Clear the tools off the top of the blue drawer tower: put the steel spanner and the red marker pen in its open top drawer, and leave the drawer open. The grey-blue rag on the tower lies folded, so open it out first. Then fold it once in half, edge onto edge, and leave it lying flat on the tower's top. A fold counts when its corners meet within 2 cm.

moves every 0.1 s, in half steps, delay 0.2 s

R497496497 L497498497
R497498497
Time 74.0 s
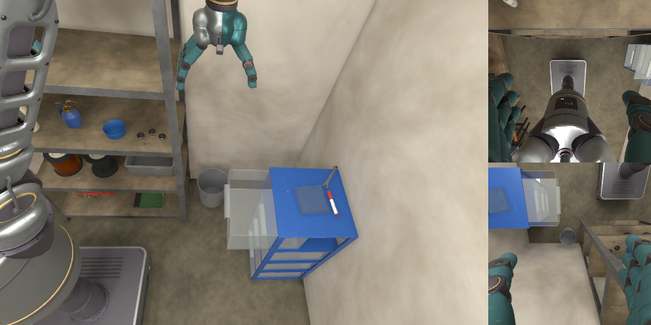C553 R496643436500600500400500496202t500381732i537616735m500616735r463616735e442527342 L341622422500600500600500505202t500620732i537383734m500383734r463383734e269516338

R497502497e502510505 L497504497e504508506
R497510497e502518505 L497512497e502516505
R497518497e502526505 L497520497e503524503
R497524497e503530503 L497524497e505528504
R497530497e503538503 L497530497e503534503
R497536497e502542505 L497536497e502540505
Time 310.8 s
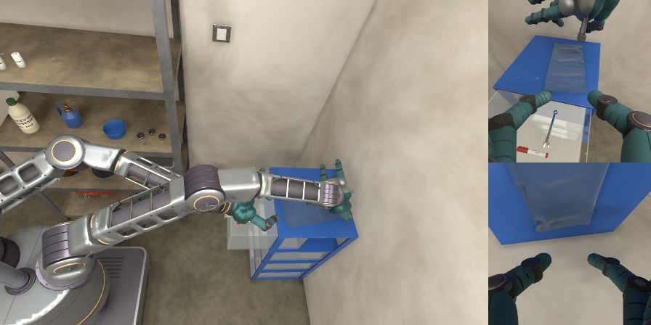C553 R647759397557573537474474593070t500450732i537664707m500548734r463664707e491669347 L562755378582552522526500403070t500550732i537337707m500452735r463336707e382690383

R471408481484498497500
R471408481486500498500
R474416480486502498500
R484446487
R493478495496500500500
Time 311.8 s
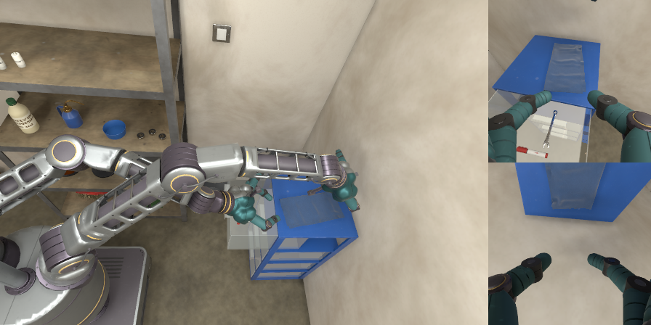C553 R639732391560576525473490596070t500450732i537664707m500548734r463664707e477650350 L562755378582552522526500403070t500550732i537337707m500452735r463336707e382690383

R494494498
R496494498
hold
hold
hold
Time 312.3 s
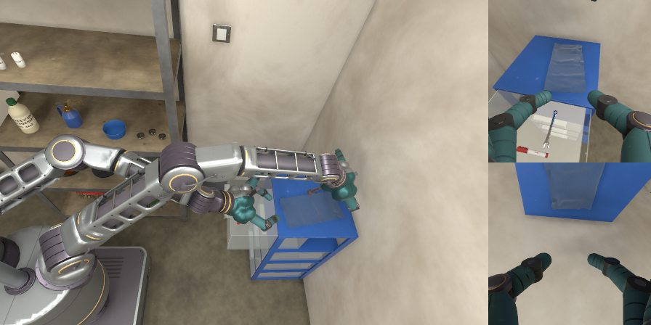C553 R639731391560576525473490596070t500450732i537664707m500548734r463664707e476649350 L562755378582552522526500403070t500550732i537337707m500452735r463336707e382690383

hold
hold
hold
hold
hold
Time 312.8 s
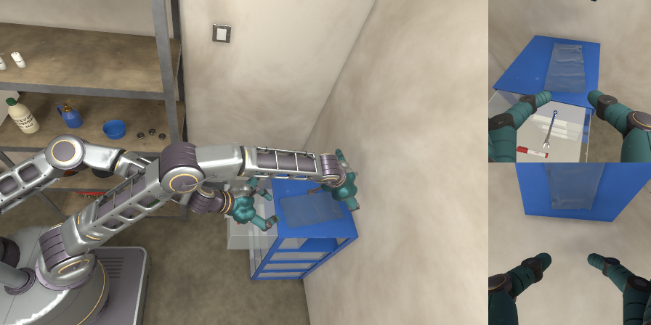C553 R639731391560576525473490596070t500450732i537664707m500548734r463664707e477649350 L562755378582552522526500403070t500550732i537337707m500452735r463336707e382690383

done
